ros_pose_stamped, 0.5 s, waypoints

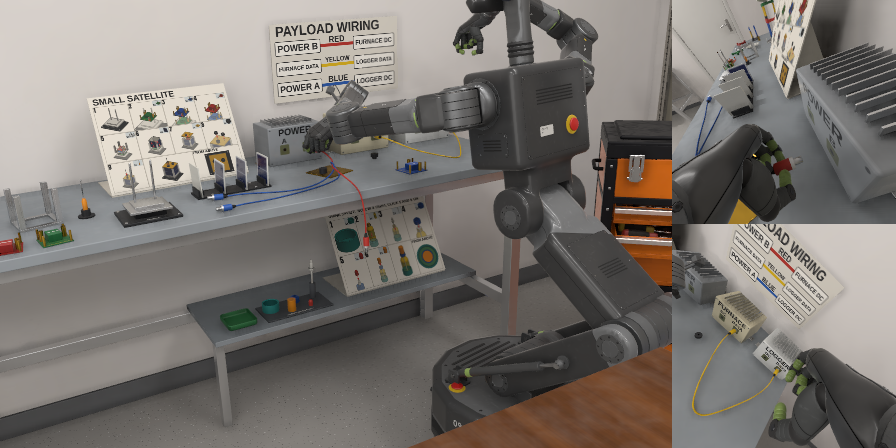R 449 -234 1112, 0 1 -100, 100 0 0, 19, tips 16 23 107, 17 70 107, 6 43 74, -10 40 66, -21 39 59. L 670 219 839, 32 -4 -95, -5 -100 3, 3, tips 18 -34 105, 18 -59 107, 6 -45 63, -10 -43 56, -22 -42 51. Base. Camera -1069 1425 1341, 76 -56 -33, -60 -80 -4
right_pose: {position: {x: 0.4488, y: -0.2344, z: 1.1125}, orientation: {x: -0.707, y: -0.707, z: -0.003, w: 0.001}}
right_gripper: {position: 0.0185}
right_thumb: {thumb_x: 0.0164, thumb_y: 0.0231, thumb_z: 0.1070}
right_index: {index_x: 0.0171, index_y: 0.0698, index_z: 0.1073}
right_middle: {middle_x: 0.0064, middle_y: 0.0434, middle_z: 0.0739}
right_ring: {ring_x: -0.0096, ring_y: 0.0402, ring_z: 0.0656}
right_little: {little_x: -0.0211, little_y: 0.0389, little_z: 0.0592}
left_pose: {position: {x: 0.6702, y: 0.2186, z: 0.8389}, orientation: {x: 0.986, y: -0.022, z: 0.162, w: 0.017}}
left_gripper: {position: 0.0026}
left_thumb: {thumb_x: 0.0177, thumb_y: -0.0343, thumb_z: 0.1054}
left_index: {index_x: 0.0182, index_y: -0.0592, index_z: 0.1073}
left_middle: {middle_x: 0.0064, middle_y: -0.0446, middle_z: 0.0630}
left_ring: {ring_x: -0.0099, ring_y: -0.0433, ring_z: 0.0560}
left_little: {little_x: -0.0219, little_y: -0.0418, little_z: 0.0507}
base: {forward: 0.0000, left: 0.0000, turn_left: 0.000}

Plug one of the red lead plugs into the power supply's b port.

right_pose: {position: {x: 0.4484, y: -0.2337, z: 1.1124}, orientation: {x: -0.708, y: -0.706, z: -0.002, w: 0.002}}
right_index: {index_x: 0.0171, index_y: 0.0697, index_z: 0.1072}
right_middle: {middle_x: 0.0064, middle_y: 0.0434, middle_z: 0.0740}
right_ring: {ring_x: -0.0097, ring_y: 0.0400, ring_z: 0.0653}
right_little: {little_x: -0.0216, little_y: 0.0396, little_z: 0.0587}
left_pose: {position: {x: 0.7012, y: 0.2116, z: 0.8371}, orientation: {x: 0.978, y: -0.071, z: 0.194, w: 0.029}}
left_gripper: {position: 0.0010}
left_thumb: {thumb_x: 0.0193, thumb_y: -0.0493, thumb_z: 0.0975}
left_index: {index_x: 0.0222, index_y: -0.0423, index_z: 0.0969}
left_middle: {middle_x: 0.0063, middle_y: -0.0435, middle_z: 0.0644}
left_ring: {ring_x: -0.0102, ring_y: -0.0427, ring_z: 0.0558}
left_little: {little_x: -0.0216, little_y: -0.0418, little_z: 0.0507}
base: {forward: 0.0003, left: 0.0000, turn_left: 0.001}
